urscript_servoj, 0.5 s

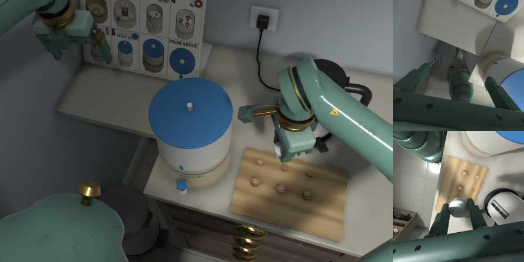R joints 124 59 -100 114 -112 120 84, 409 -277 267, 0 0 -100, 94 34 0, 34. L joints 121 27 -93 70 151 -127 90, 551 180 346, 8 0 -100, 0 -100 0, 110. Torso joints 366. Camera 60 -184 919, 49 12 -86, 14 -99 -6
servoj([2.1639, 1.0246, -1.7448, 1.9841, -1.9528, 2.0963, 1.4681]) # right
rq_move(175) # right
servoj([2.1148, 0.4681, -1.6292, 1.2258, 2.6300, -2.2228, 1.5643]) # left
rq_move(1) # left
set_torso([0.366])

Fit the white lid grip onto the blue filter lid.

servoj([2.2391, 0.8304, -1.6876, 1.7984, -1.9198, 2.2322, 1.5739]) # right
rq_move(198) # right
servoj([2.1125, 0.4682, -1.6286, 1.2251, 2.6278, -2.2220, 1.5627]) # left
